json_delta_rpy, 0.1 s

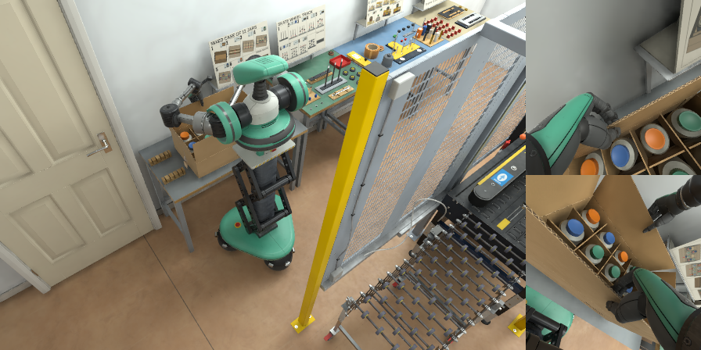R 236 59 263, -20 -26 -94, 98 0 -20, 0, tips 16 41 123, 22 55 124, 7 54 124, -10 43 56, -22 42 51. L 545 61 265, -22 -17 -96, -98 0 22, 0, tips 15 -39 123, 22 -52 123, 7 -53 124, -10 -46 59, -22 -42 51. Base. Camera -1116 808 1765, 51 -37 -78, -58 -81 1

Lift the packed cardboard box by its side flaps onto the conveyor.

{"right": {"position": {"x": -0.6, "y": -0.1, "z": 10.2}}, "left": {"position": {"x": 1.1, "y": 0.6, "z": 15.4}}}
